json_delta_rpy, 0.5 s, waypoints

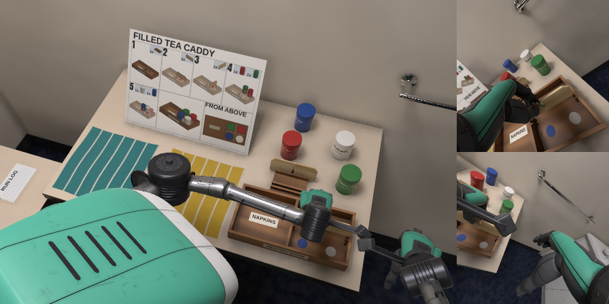R 429 -343 196, 0 0 -100, 100 0 0, 96, tips 15 -12 123, 21 106 124, 4 106 125, -13 107 122, -28 104 102. L 487 -151 98, 3 0 -100, -97 -22 -3, 1, tips 15 -40 125, 24 -56 126, 6 -56 126, -10 -42 57, -22 -41 52. Base. Camera -27 -194 1072, 49 29 -82, 51 -86 0

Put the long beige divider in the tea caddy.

{"right": {"position": {"x": 0.0, "y": 0.2, "z": -0.2}}, "left": {"position": {"x": -0.9, "y": -0.4, "z": -3.9}, "rotation": {"roll": 0.4, "pitch": -0.2, "yaw": 0.2}, "grip": 0.00, "thumb": {"thumb_x": 1.0, "thumb_y": -8.9, "thumb_z": -2.6}, "index": {"index_x": -0.9, "index_y": 4.3, "index_z": -1.4}, "middle": {"middle_x": 0.3, "middle_y": 4.1, "middle_z": -1.8}, "ring": {"ring_x": -0.2, "ring_y": -0.2, "ring_z": -0.1}, "little": {"little_x": 0.3, "little_y": 0.0, "little_z": -0.1}}}
